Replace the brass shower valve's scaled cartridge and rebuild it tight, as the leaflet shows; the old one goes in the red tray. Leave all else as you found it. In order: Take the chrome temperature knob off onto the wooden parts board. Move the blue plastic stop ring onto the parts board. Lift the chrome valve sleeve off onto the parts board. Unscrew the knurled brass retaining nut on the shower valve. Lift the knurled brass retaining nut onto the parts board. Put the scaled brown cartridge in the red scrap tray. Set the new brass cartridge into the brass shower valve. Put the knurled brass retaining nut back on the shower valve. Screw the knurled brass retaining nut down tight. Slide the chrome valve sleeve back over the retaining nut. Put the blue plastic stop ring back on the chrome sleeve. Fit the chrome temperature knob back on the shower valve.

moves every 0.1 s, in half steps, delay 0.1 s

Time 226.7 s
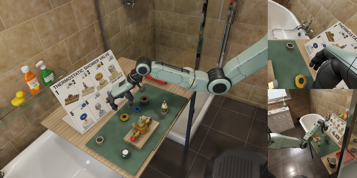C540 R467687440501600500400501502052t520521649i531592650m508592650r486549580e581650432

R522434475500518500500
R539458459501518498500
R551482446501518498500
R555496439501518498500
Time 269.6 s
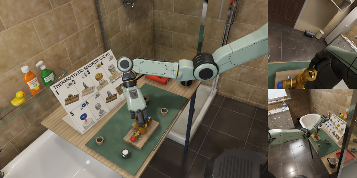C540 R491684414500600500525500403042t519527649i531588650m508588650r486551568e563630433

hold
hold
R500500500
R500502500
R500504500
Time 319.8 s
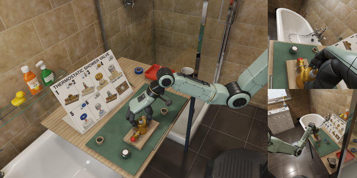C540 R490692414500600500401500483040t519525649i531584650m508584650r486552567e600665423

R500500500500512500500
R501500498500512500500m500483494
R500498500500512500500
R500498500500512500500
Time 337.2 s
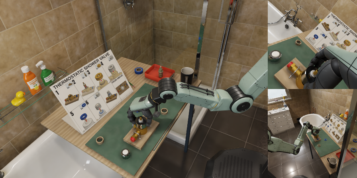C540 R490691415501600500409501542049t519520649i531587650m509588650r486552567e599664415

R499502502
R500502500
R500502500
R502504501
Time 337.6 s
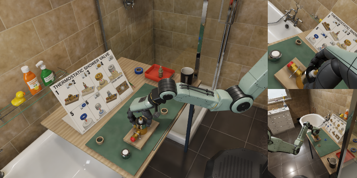C540 R490692415501600500409501542049t519520649i531587650m509588650r486552567e599664415

hold
R500506500
hold
R502506501
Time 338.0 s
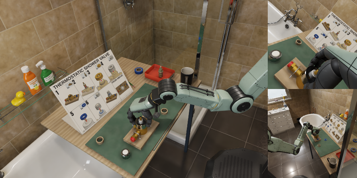C540 R490692415501600500409501542049t519520649i531587650m509588650r486552567e600664415

R502508501
hold
hold
R502506501
R502504501
R502500501
hold
R502500501
hold
hold
Rt503524496
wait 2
R500498500
R500496500
hold
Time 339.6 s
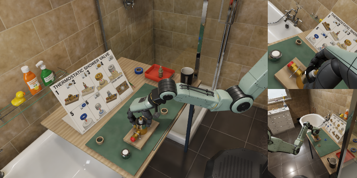C540 R490692415501600500409501542049t519520649i531587650m509588650r486552567e600664415

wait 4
Rt501512499i499494499m499494499
Rt500501500i500499500m500499500
Rt500499500i500501500m500501500
hold
Rt500500499i500501500m500501500
Rt500499500i500501500m500501500
Rt500496500i500505500m500505500r500500501
Rt500495500i500508500m500506500r500498505
Rt501498500r500499506
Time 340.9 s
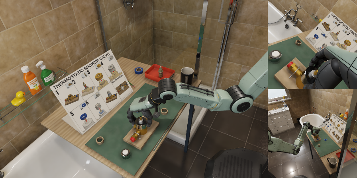C540 R490692415501600500409501542056t519516649i531590650m508592650r486552567e599664415

Rt501501500i499503500r500499506
Rr500499506
Rr500498505
Rt500501500r500498504
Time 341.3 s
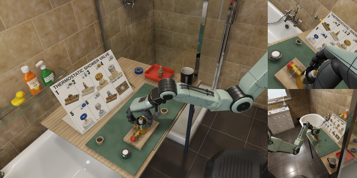C540 R490692415501600500409501542063t520515649i531597650m508597650r487550575e599664415

hold
hold
R500492500r500500501
R502482501
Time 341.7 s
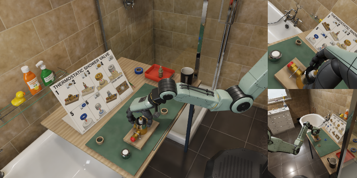C540 R490692415501600500409501542062t520515649i530597650m508597650r487548579e599664415

R502470501
R500460500
R499444502
R500434508
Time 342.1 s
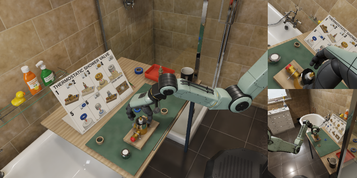C540 R490684415501600500409501542062t520515649i530597650m508597650r487548580e598663415

R497446530
R493466552
R491488566502500501500
R491500574
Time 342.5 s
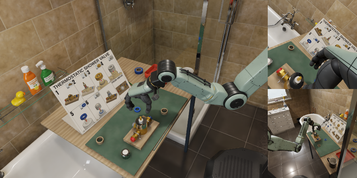C540 R489674423501600500409501542062t520515649i530597650m508597650r487548580e593660417

R491506576
R491508574501500502500
R491508574
R491510574
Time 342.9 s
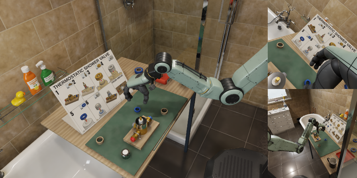C540 R487675440500600501409500542062t520515649i530597650m508597650r487548580e592660424

R490516570501500502500
R492528564
R497550541501500502500
R499566518
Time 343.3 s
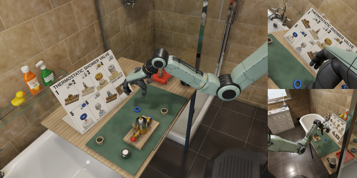C540 R485680454499600501409499542062t520515649i530597650m508597650r487548580e592660431

R501570504501500502500
R501566498501500504500
R501556498
R502544499
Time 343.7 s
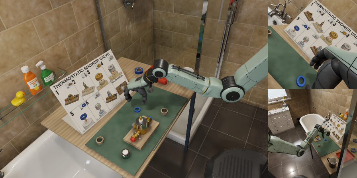C540 R485695456497600502409497541062t520515649i530597650m508597650r487548580e598663431

R502528499
R501514498
R500504500
hold
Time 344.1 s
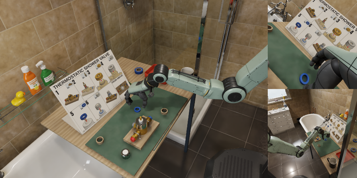C540 R485700455497600502409496541062t520515649i530597650m508597650r487548580e600664430

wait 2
Rt500499500i500502500m500499499
Rt500493501i498509501m499487494
Rt500483501i494519501m498469477
Rt500477500i493519500m499461456
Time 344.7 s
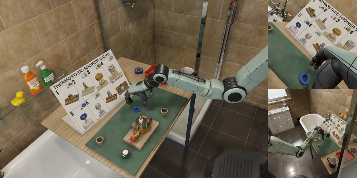C540 R485701456497600502409496541064t520514649i530600651m508593648r487548580e600664430

Rt500479498i493516498m500473451
Ri495510497m501488466
hold
Ri498503499m501499495
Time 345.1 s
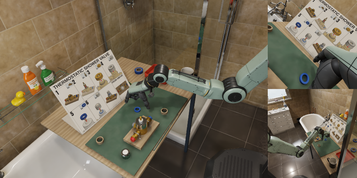C540 R485701456497600502409496541081t519488648i521622650m507553595r487548580e600664430

hold
hold
R500502500t500507501i500497501
Rt500510501i500494501
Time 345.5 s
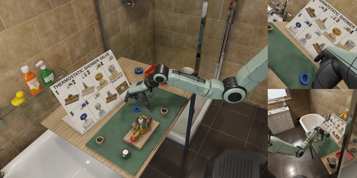C540 R485701456497600502409496541083t519487647i520625648m508552590r487548580e600664430

R500504500t500512501i500491501
R500504500t500511500i500490500
R500506500t500511500i500490500
Rt500510499i500490500
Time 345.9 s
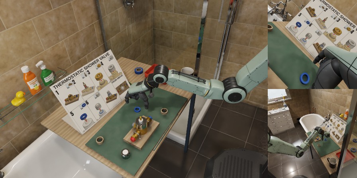C540 R485701456497600502409496541064t520500649i520615650m508552590r487548580e600664430

R500504500t500510496i500490500
R500504500t501511489i500490494
R500506500t502511483i501490488
R500506500t502508485i502490484
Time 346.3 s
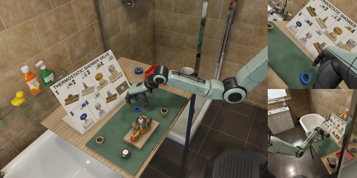C540 R485702456497600502409496541043t520515644i520601648m508552590r487548580e600664430

R500504500t501504491i502492487
R499504502t500503497i501496493
R499504502t500503499i499500501
R500504500t501507498i500497502m500500498r500500498
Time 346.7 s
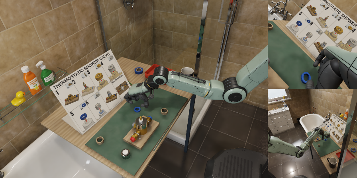C540 R485704456497600502409496541029t522523629i522589631m508552590r487548580e600664430

R501506498t500500499i500499499m499500500r500501500
R500506500t500500501i501496496m500500499r500500499
R500504500t500504499i501493495m500500496r500500497
R500504500t500499500i500501499m500500501r500500501
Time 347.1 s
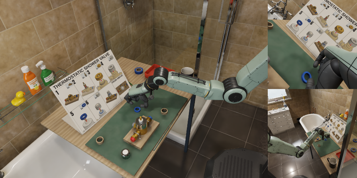C540 R485705456497600502409496541025t522526628i522587631m508552589r487549579e600664430

R500506500i499503501m500500502r500500502
R500504500t500496501
R502502501
R502502501
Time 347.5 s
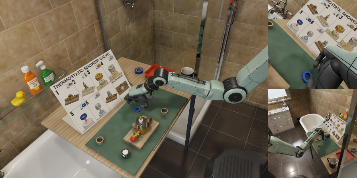C540 R485706456497600502409496541025t522525628i522587630m508552590r487549580e601664430

hold
hold
hold
R500502500
R500504500
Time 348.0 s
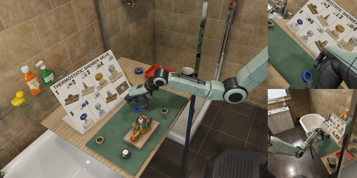C540 R485706456497600502409496541026t522525629i522587630m508553590r487549580e601665430

R500510500
R500514500
R500516500
R501516498
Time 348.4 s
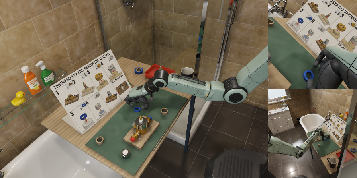C540 R485709456497600502409497541026t522525629i522588630m508553590r487549580e601665430

R501516498
R498516499
R498514499
R500512500
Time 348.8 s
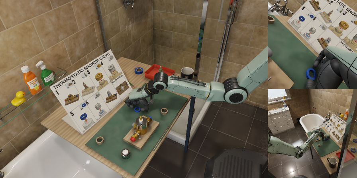C540 R485712455497600502409497541026t522525629i522588630m508553590r487549580e601665430

R501510498
hold
R500502500
hold
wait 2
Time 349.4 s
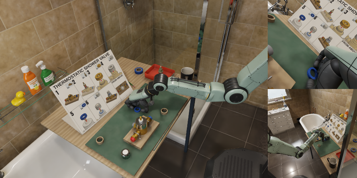C540 R485714455497600502409497541026t522525628i522588630m508553590r487549580e601665430

hold
hold
Rt500499500
hold
hold
R500502500
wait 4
Rt500500501
hold
R500504500
R500504500t500499501
Rt500503500i500497500
R500502500t500505500i500495500
hold
Rt500504500i500495500
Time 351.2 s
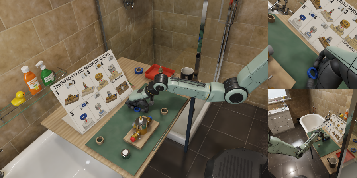C540 R485714455497600502409497541022t522527628i523584630m508553590r487549580e601665430

Ri500495500
Rt500503500
Rt500499500i500499499r500500499
Rt501502499i501498498m500500497r500500497
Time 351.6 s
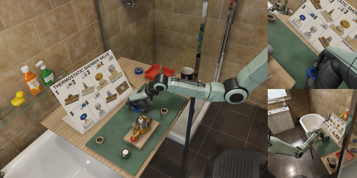C540 R485714455497600502409497541019t522529629i523581631m508553590r487549580e602665430

Rt501503499i501497498m500499496r500500496
Rt501504499i501496499
Rm500500496r500500497
Ri500495499m500500496r500500497
Rm500500496r500500497
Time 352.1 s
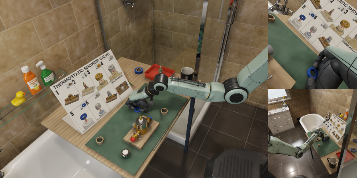C540 R485714455497600502409497541017t523530628i523581630m508552585r487549576e602665430

R500504500m500500496r500501497
Rm500500496r500501497
R500502500
Rm500501497r500501497
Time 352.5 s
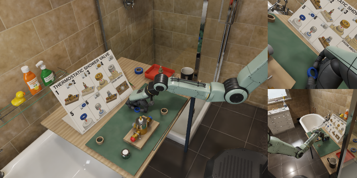C540 R485714455497600502409496541017t523531628i523581630m508552580r487549571e602665430

hold
hold
Rt499502499m500501499r500501498
hold
hold
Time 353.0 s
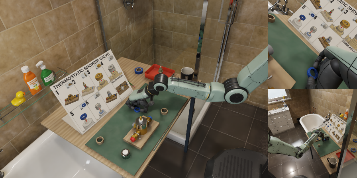C540 R485714455497600502409496541017t523531628i523581630m508554576r486551568e602665430

R500498500
R499496502
R498494501
R498490499
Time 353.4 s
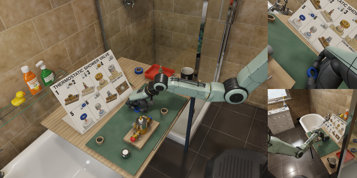C540 R485714455497600502409497541017t522531628i523581630m508554576r486551567e602665430

R500486500
R500486500
R500488500
R500490500
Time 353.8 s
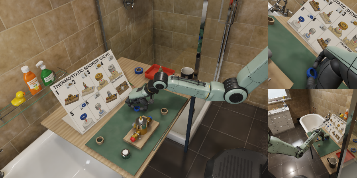C540 R485711455497600502409496541017t522531628i523580631m508554576r486551567e601665430

R500490500
R500492500
R500496500
hold
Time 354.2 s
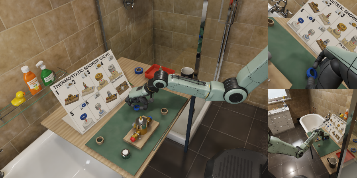C540 R485709455497600502409496541017t522531628i523580631m508554576r486551567e601665430

hold
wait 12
R500496500
R500490500
R500484500501500502500
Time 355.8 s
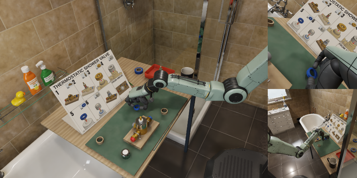C540 R485708455497600502409496541017t522531628i523580631m508554576r486551567e601665430

R502478501501500504500
R502470501
R500462500499500502500
R500454500499500502500
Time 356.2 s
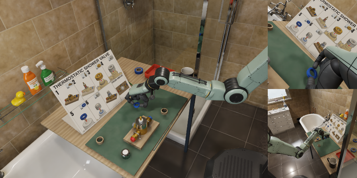C540 R485703455495600502409494541017t522531628i523580631m508554576r486551567e602665430

R500450500499500502500
R500446500499500502500
R501444498499500502500
R501444498499500502500
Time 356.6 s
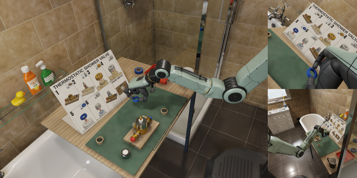C540 R485691455492600502409492542017t522531628i523580631m508554576r486551567e600664430

R501446496499500502500
R504454480499500504500
R505466462
R508480450499500502500
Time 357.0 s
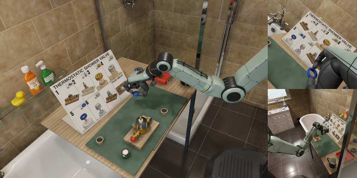C540 R485680452490599502410490542017t522531628i523580631m508554576r486551567e598663430

R508488444501500502500
R508494444501500502500
R508494444499500502500
R508492442499500502500
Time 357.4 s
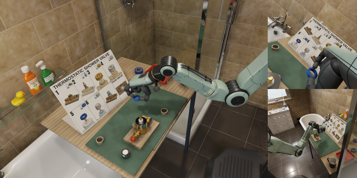C540 R487677440488599502410488542017t522531628i523580631m508554576r486551567e600664425

R508492442499500502500
R508494442499500502500
R508494444499500502500
R508496442499500504500
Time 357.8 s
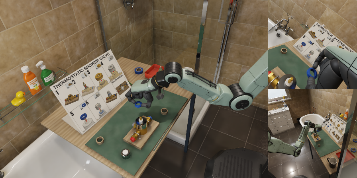C540 R489676427486599502410486542017t522531628i523580631m508554576r486551567e602666420

R508500444
R506516456499498502500
R504530472
R501536488
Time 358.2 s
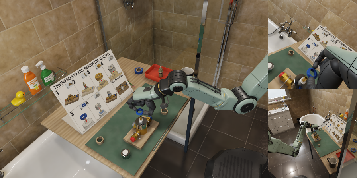C540 R490678416484599502410484541017t522531628i523580631m508554576r486551567e604667416

R501534496
R502530501499500502500
R502522501
R500514500
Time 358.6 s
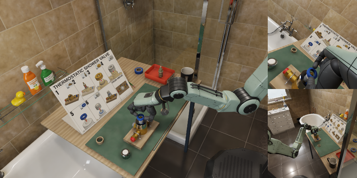C540 R490685415483599502410484541017t522531628i523580631m508554576r486551567e608668416

R500508500
hold
hold
R500500500
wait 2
R500502500
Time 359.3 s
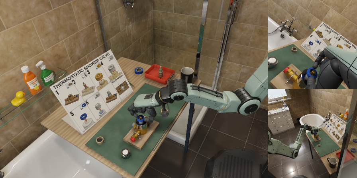C540 R490686415483598502410484541017t522531628i523580631m508554576r486551567e609669416

R500504500
R500506500
R499504502
R501504502
